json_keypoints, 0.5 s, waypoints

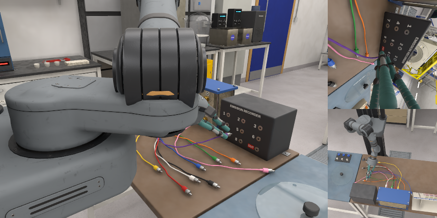R 573 107 100, 74 -21 -64, 54 75 38, 16. Base. Camera -1 -369 473, 53 76 -37, 82 -57 0
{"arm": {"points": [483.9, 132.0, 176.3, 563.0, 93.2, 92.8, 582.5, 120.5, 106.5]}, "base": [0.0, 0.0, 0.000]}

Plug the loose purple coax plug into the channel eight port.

{"arm": {"points": [535.3, 109.6, 125.6, 623.8, 99.5, 44.4, 630.5, 117.0, 52.2]}}
